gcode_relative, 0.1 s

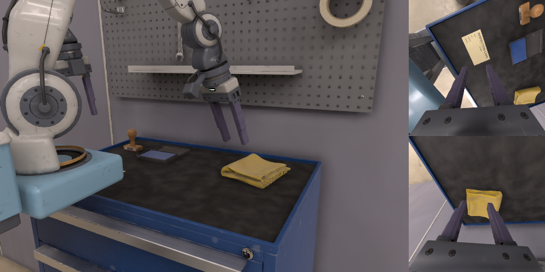R 605 -381 1088, 29 -18 -94, 32 94 -8, 45. L 516 3 1132, 11 -8 -99, 95 -28 13, 40. Camera -28 -651 1272, 85 47 -25, 48 -88 -2

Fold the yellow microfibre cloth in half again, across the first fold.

G4 P0
